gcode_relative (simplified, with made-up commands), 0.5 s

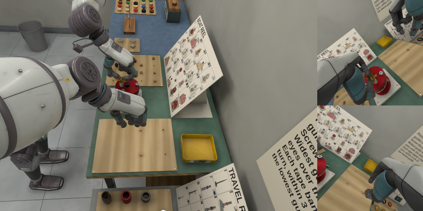R 623 -235 168, 0 0 -100, 100 -1 0, 11, tips 22 36 153, 23 80 155, 9 55 92. L 585 5 137, 0 0 -100, -98 18 0, 8, tips 24 -37 132, 26 -76 135, 9 -55 79. Base. Camera 643 -603 728, 11 62 -78, 99 -7 8

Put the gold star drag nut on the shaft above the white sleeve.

T1 G91 G1 X0.0 Y0.0 Z0.0 A0.0 B0.0 C0.0 S11.4
T2 G91 G1 X-0.9 Y-2.1 Z-1.5 A0.0 B0.0 C0.0 S0.0
T2 M100 (middle) 0.0 -1.0 -0.9
